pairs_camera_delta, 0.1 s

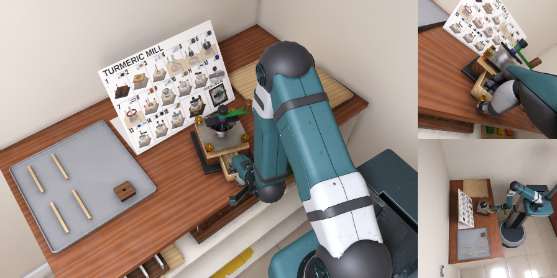R 88 116 1167, -6 44 89, -28 -87 41, 20, tips 15 29 124, 23 64 125, 7 64 125. Base. Camera 1029, -1 -62 -78

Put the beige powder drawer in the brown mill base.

position x=-2 y=-4 z=+4 rotation rx=+0.1 ry=+0.1 rz=+0.0 grip=-15 thumb thumb_x=+2 thumb_y=+15 thumb_z=-4 index index_x=-1 index_y=-8 index_z=-2 middle middle_x=-1 middle_y=-6 middle_z=-2 | base forward=+0 left=+0 turn_left=+0.0
